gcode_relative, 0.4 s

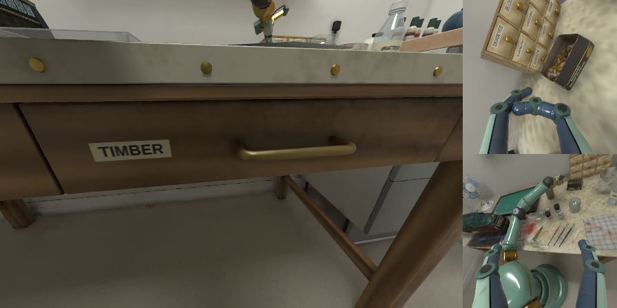R 322 -84 368, 28 77 -57, 79 -52 -32, 83, tips 0 -50 96, 0 49 97. L 718 327 111, 85 22 -47, -28 -57 -77, 0, tips 0 -18 71, 0 -14 97. Head 36 23. Camera 123 55 -27, 74 54 -39, 59 -81 0

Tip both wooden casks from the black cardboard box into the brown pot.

T2 G91 G1 X23.1 Y1.6 Z-31.9 A23.4 B1.0 C-12.9 S0.0
